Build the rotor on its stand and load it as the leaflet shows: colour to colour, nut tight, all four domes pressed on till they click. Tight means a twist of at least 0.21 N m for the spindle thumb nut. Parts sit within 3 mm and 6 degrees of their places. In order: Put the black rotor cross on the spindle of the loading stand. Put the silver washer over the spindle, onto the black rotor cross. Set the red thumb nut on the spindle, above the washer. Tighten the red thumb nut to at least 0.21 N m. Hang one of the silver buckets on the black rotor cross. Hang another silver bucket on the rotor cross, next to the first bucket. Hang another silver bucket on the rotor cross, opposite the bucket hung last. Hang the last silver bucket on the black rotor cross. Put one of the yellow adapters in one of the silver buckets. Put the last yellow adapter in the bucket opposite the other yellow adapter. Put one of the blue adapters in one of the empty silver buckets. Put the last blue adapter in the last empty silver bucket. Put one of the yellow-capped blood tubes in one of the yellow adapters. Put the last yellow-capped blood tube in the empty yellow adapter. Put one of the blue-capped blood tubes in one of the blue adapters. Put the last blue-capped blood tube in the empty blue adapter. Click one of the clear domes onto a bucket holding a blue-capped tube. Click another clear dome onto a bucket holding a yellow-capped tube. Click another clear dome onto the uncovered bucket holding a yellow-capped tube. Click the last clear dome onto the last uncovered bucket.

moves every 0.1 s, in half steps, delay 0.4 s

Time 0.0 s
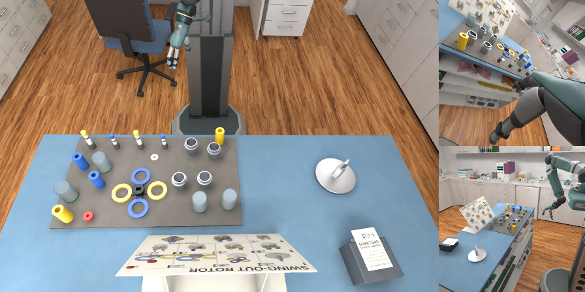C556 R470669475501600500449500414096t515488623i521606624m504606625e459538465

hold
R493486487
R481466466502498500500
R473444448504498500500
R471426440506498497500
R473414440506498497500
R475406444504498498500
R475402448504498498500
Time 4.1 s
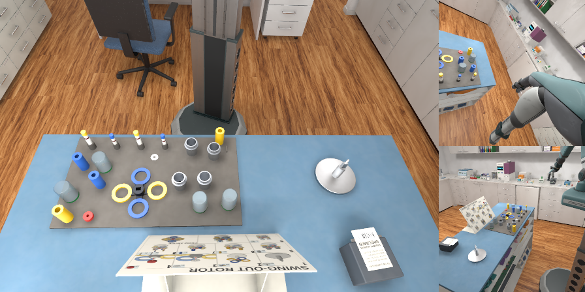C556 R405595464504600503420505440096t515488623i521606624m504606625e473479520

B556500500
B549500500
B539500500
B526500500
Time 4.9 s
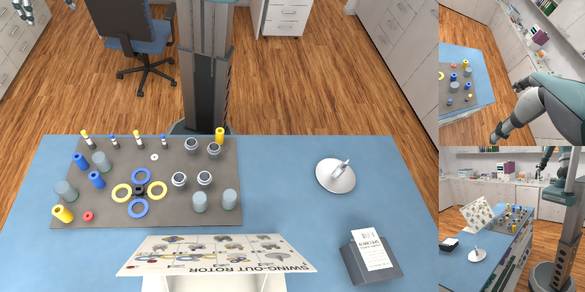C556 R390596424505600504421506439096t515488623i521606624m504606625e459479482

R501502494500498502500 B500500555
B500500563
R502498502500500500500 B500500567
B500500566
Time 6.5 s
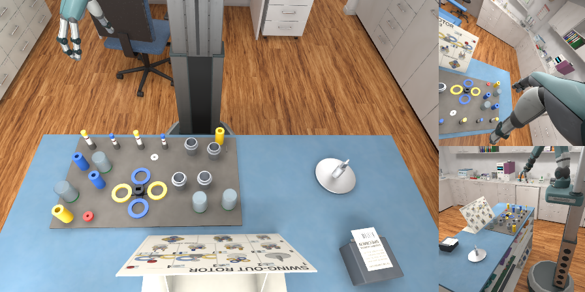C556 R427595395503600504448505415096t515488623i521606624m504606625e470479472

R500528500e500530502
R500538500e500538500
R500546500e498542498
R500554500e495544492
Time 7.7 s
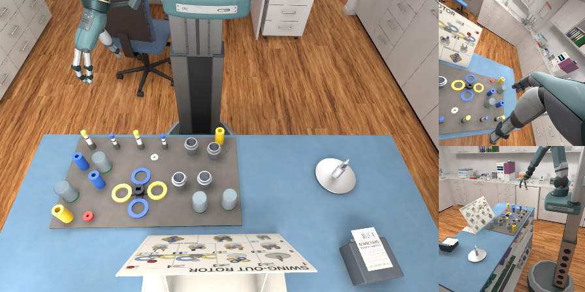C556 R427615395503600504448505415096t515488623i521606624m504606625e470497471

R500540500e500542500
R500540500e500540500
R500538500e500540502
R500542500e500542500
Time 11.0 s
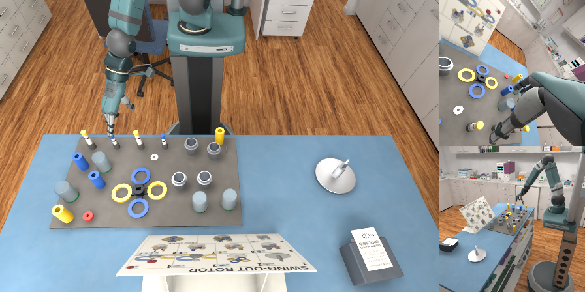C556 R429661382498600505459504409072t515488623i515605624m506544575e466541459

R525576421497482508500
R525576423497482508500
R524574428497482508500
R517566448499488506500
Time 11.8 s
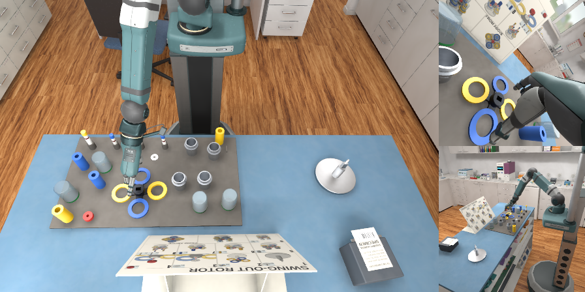C556 R438694349485599502488501401072t515488623i515605624m506544575e462570427

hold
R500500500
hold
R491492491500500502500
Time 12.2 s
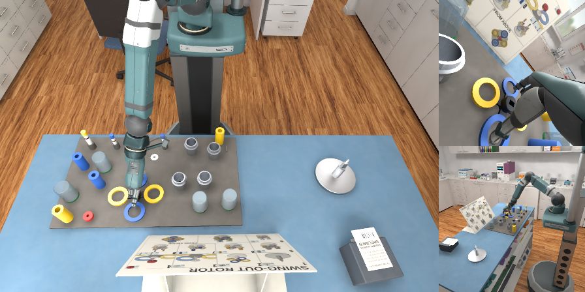C556 R439701345484599502491500400072t515488623i515605624m506544575e462576422

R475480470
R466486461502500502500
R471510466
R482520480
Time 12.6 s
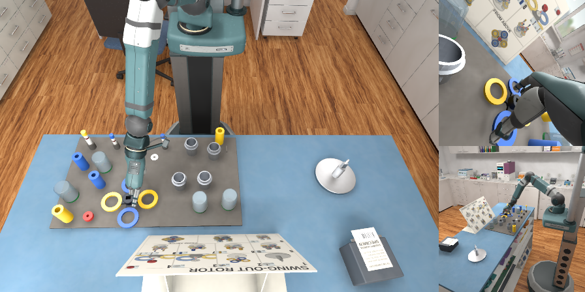C556 R439701345484599501491500400072t515488623i515605624m506544575e462576422

hold
hold
R500500502
R500500500500500500500
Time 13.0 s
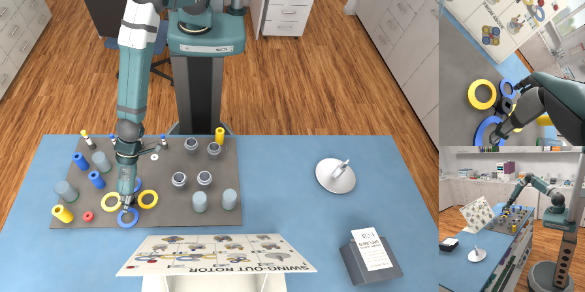C556 R433699339483598503491501400072t515488623i515605624m506544575e460580421

R500506500
R500516498
R498524498
R498526498
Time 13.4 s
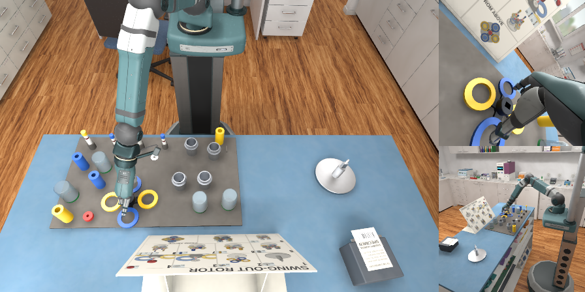C556 R432701338483598502491501400072t515488623i515605624m506544575e459582420

R498518498498502498500
R500508500499510492500
R498500500499518486500
R496498500496524482500
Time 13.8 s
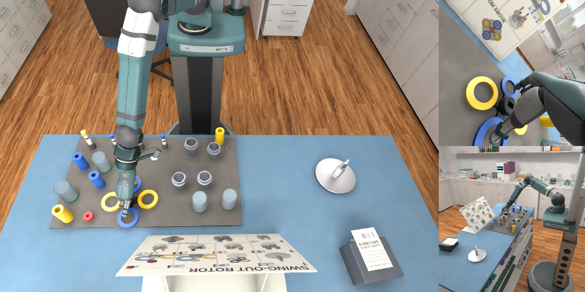C556 R432704337483598503491501400072t515488623i515605624m506544575e459584419

R496500500494528482500
R496500500494528480500
R496500502494528480500t502500500
R494500503492528481500t503500500i499501500
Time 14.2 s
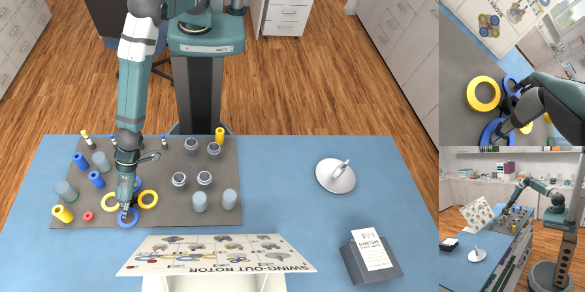C556 R432706337488599503483501401072t515488623i515605624m506544575e458586419

R494500503492528483500
R494500503490528483500t504500500
R494500505490528483500
R494500505488528483500
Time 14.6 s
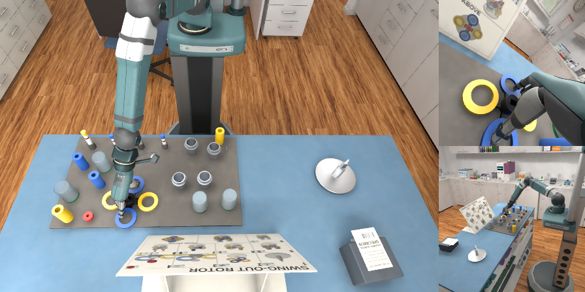C556 R432706337502600500463501407072t513488623i516605624m506544575e457586419

R494500505486528483500t503500500i499502499
R494502505486528483500
R494502505484528483500
R495502507484526483500i498504499
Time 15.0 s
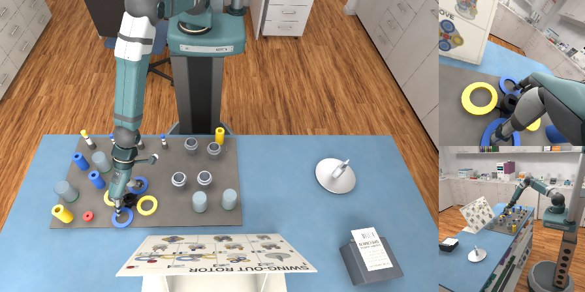C556 R432706337515599491445501416071t515488623i516604624m506544575e456586420

R495502507482526484500
R495504507480526484500i498504498
R495504507480524484500t502500499
R495506507479522486500t502501499
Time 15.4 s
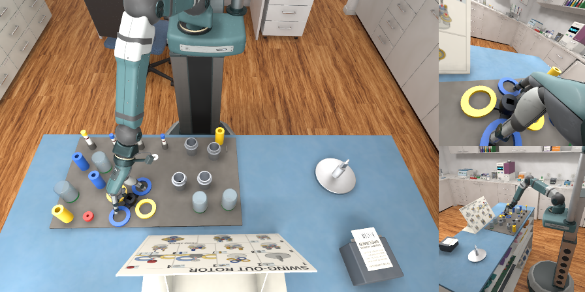C556 R432706337524594477429500429071t515488623i516603625m506544575e456586420

R494506505481518488500t503502500
R494506505483514489500t500504501
Rt499505501i499501499
R492502503502500502500t501503501
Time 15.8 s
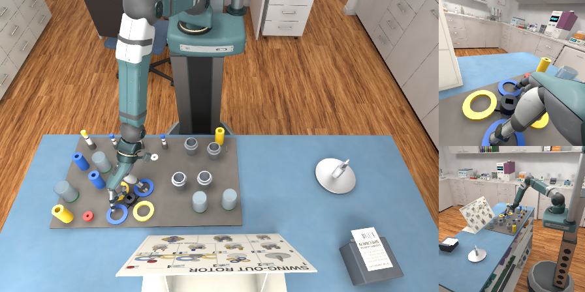C556 R432706337529586459418501443073t516487622i515606623m506544575e455586420

R490492501506496503500t499504501i499500500
R490474501t500503500
R494470503500500502500t501498501i500498501
Rt500496500i501498501
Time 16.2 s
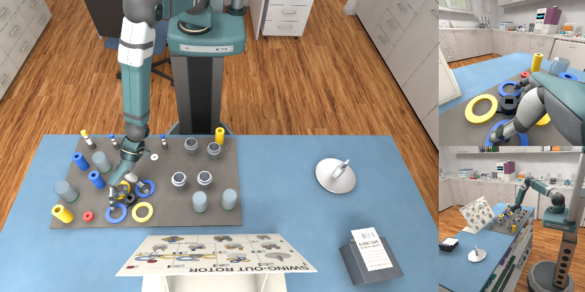C556 R433705338531579447413501451072t516489622i515607623m506544575e455587420

R498496500t499496500
hold
Rt499499500
hold
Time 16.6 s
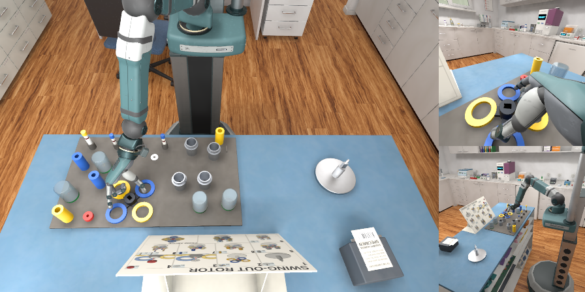C556 R432701338530581449413501450069t517491623i514607623m506544575e455584421

R502500498502498502500
R502500498505492508500
R502498498507486513500
R502498498510480519500
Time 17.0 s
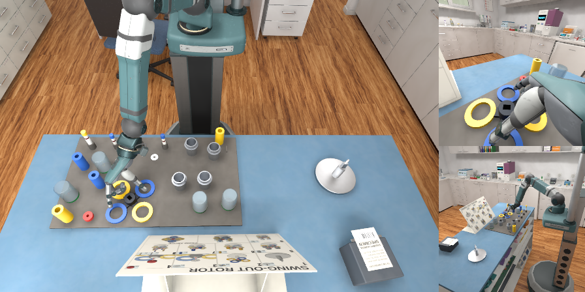C556 R431701338530581449413501450072t516487623i515605624m506544575e455583421

R504498498512478521500
R504498498514476521500
R502498496514476523500
R502498496512476523500
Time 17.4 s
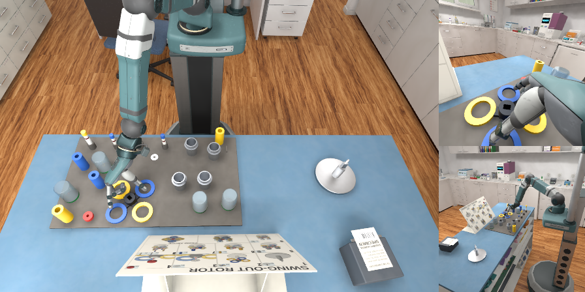C556 R432701338528584454416498445072t515488623i515605624m506544575e455583421

R504498498512476521500
R504498498512476521500
R504498498512474521500
R504500498512474521500
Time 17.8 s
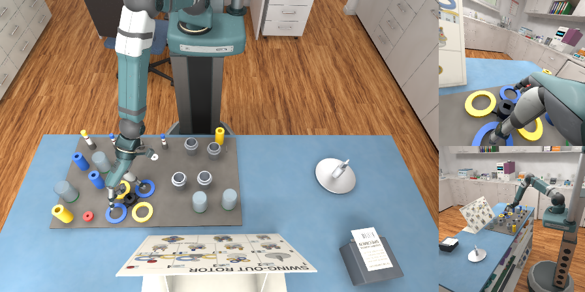C556 R432701338521592467428491431072t515488623i515605624m506544575e456582421

R504500498512474521500
R504500498512474519500
R506498497512474519500
R506498497512474519500
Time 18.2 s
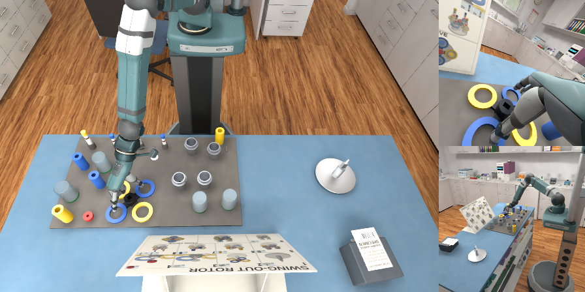C556 R432701337511597478444488418072t515488623i515605624m506544575e457581421

R504500498512474519500
R504500498510474519500
R504500498510474519500
R504500500510474519500
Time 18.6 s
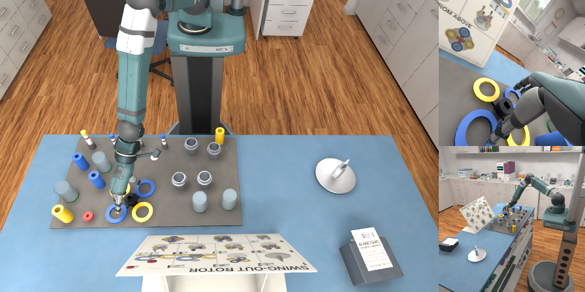C556 R432701337499599489463489408072t515488623i515605624m506544575e458581421

R504502500512474519500
R504502498510474519500
R504508500507478515500
R502524502505488510500
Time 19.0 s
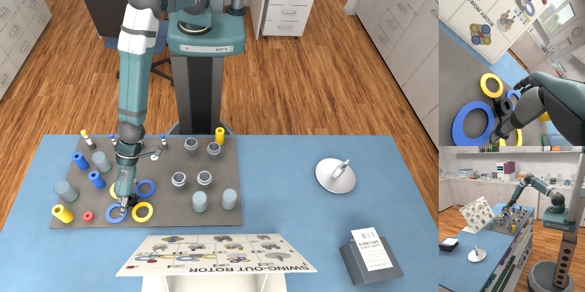C556 R433701337486599495484493402072t515488623i515605624m506544575e459581421

R500534500502498502500
R500522498501508494500
R498506498501516488500
R498500500499522484500
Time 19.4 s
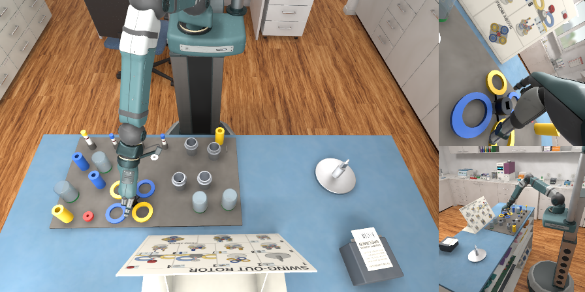C556 R433702337473596498503499400072t515488623i515605624m506544575e460582420

R498498500498526480500
R496498500498528480500
R496498500496528480500
R494500501496528480500
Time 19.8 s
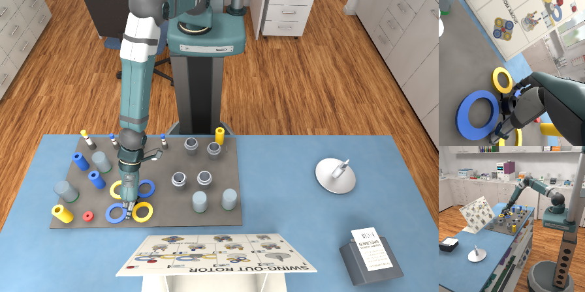C556 R433706337476597501499501400072t515488623i515605624m506544575e459586419

R494500501494528482500t503501500
R494500503494528482500
R494500503495526484500t504501501
R494502503495520486500
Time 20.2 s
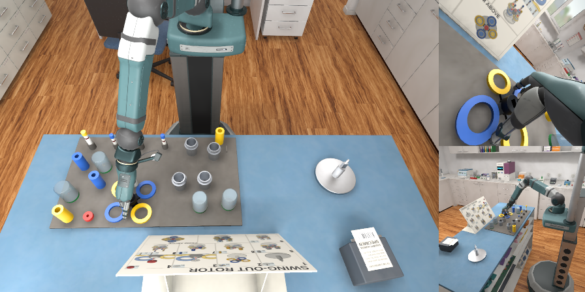C556 R433706337491600502479500402073t513487623i516606624m506544575e458586419

R494500503495514492500
R496498502498504498500t503502501i498499500
R498488500502496504500
R500462500503490506500t503502501
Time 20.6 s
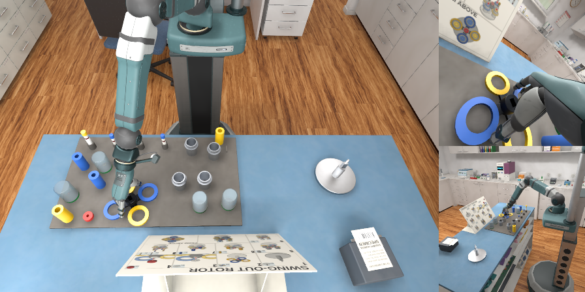C556 R433706337505600498460500408073t514487622i516606623m506544575e457586419

R500444500503488508500t501501500i500499500
R502448500503486510500t499499500i501500501
R504464498505486508500t498499499i501501500
R502484498503492506500t498499500
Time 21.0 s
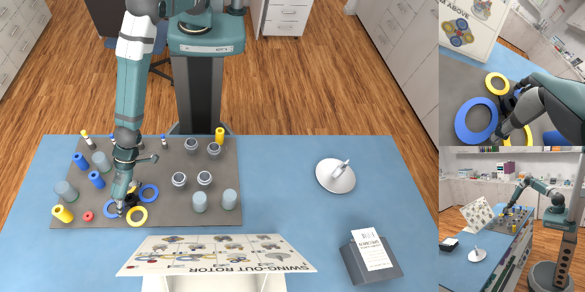C556 R433705337507600497457500410072t516488623i515606623m506544575e457585420

R500496500
hold
hold
hold
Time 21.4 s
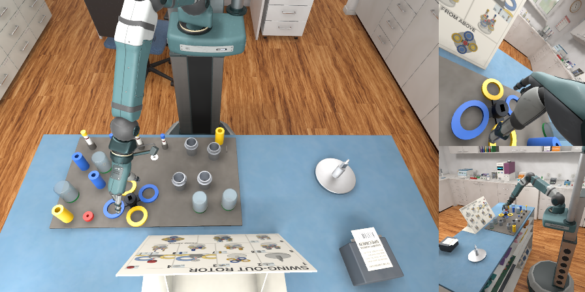C556 R433695337501600500466500406071t516488623i515606624m506544575e459578422

hold
Ri501500500m500500502
Ri502500500m499502517
Ri504500501m498522540
Ri505500501m499544544
Rm499553531
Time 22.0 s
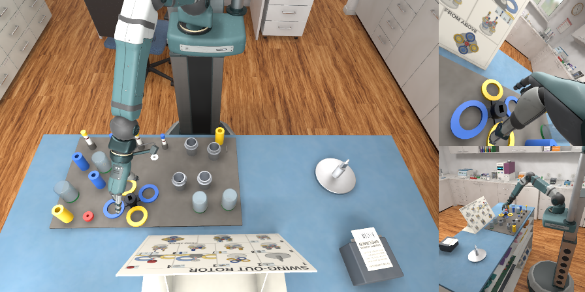C556 R433694337500600500467500406072t515488623i515606623m506544575e459577423

hold
Rm500523501
hold
hold
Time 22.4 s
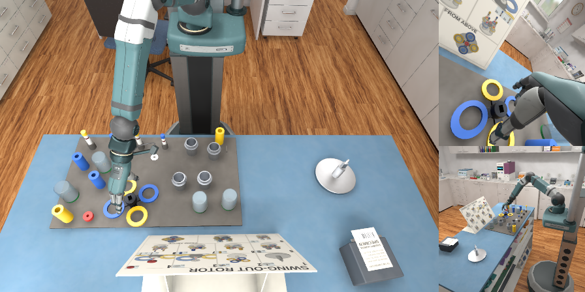C556 R433694337500600500467500406082t515488623i519606624m504564615e459577423

hold
Rt500506502i500497501m500497500
Rt500516502i500488501m500488500
Rt500515501
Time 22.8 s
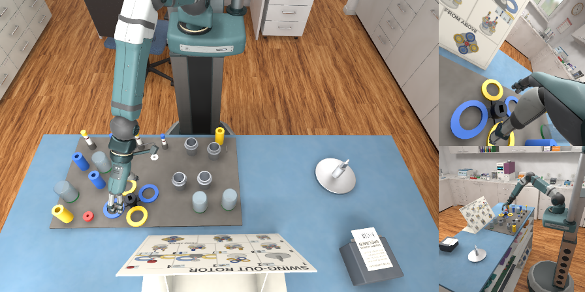C556 R433694337500600500467500406096t515488623i521604625m504605626e459577423

Ri500491499m500489499
Rt500507499i500492499m500488500
Rt500510500i500490500m500488500
Rt500506500i500495500m500495500
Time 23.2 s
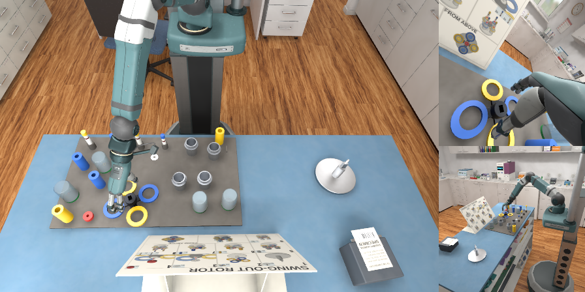C556 R433694337500600500467500406084t515499625i521595626m504598626e459577423

Rt500504500i500495500m500495500
Ri500499500m500499500
Rt500513498i500491499m500494499
Rt500503500i500497500m500499500
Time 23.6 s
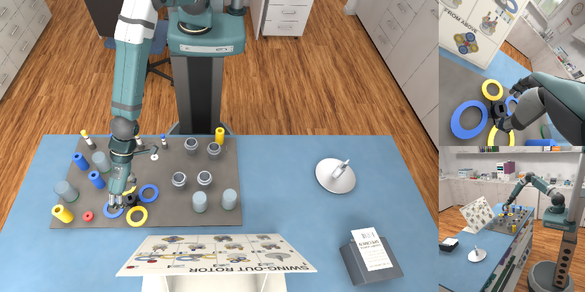C556 R433694337500600500467500406059t515510625i521584626m504584625e459577423

Rt500498500i500501500m500499500
Ri500503501
Rt500497500i500502500
R500502500
R502516500
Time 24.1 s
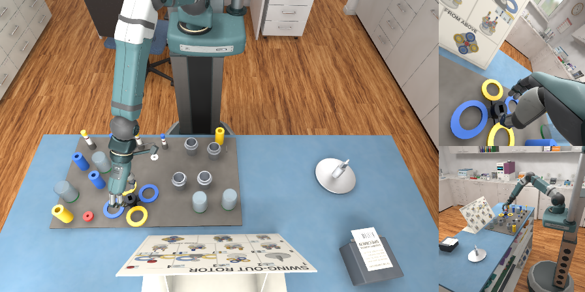C556 R433694337500600500467500406045t515519624i521577625m504580625e459577423

R504534498
R504540498500500500500
R500536498
R500524500
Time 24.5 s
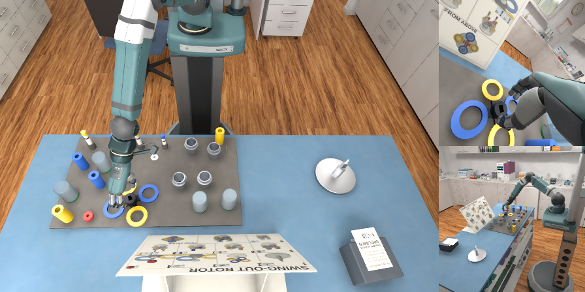C556 R433694337500600500467500406052t515513624i521580625m504580625e459578423

hold
hold
hold
Rt500504500i500496500m500497500
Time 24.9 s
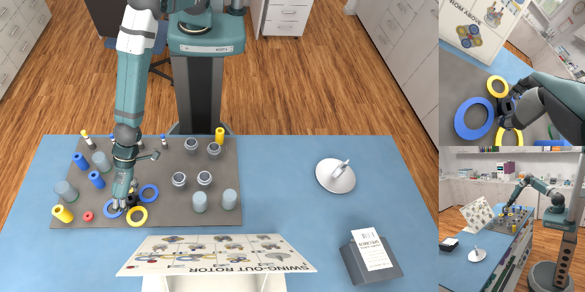C556 R434702337500600500467500406052t515513624i521581625m504580625e458583420

Rt500512500i500488500m500488500
Rt500512500i500488500
Rt500511500i500488500m500488500
Rt500503499i500499499m500501499
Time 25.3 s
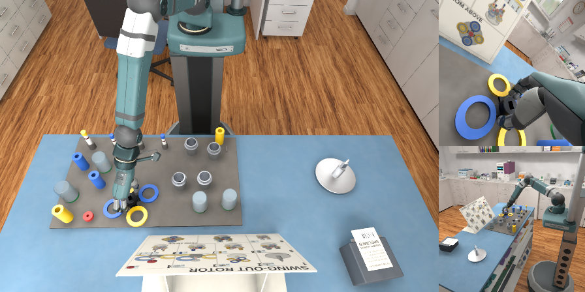C556 R434703337500600500467500406052t515513624i521581625m504580625e458584420

Rt501514496i500493497m500499498
Rt502526492i499486495m500495497
Rt503529490i499482494m500492497
Rt503530490i499480494m500489497
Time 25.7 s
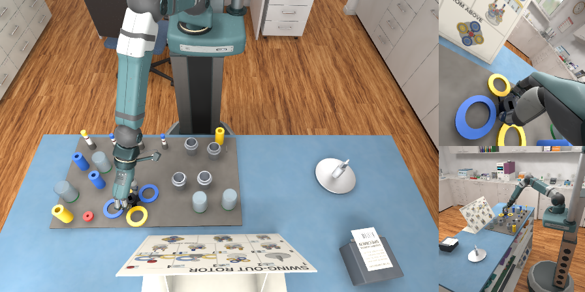C556 R434703337500600500467500406033t515521625i521569626m504569626e458584420

Ri499479494
R500496500
R500484502
R500468500
R500458500
R500458502
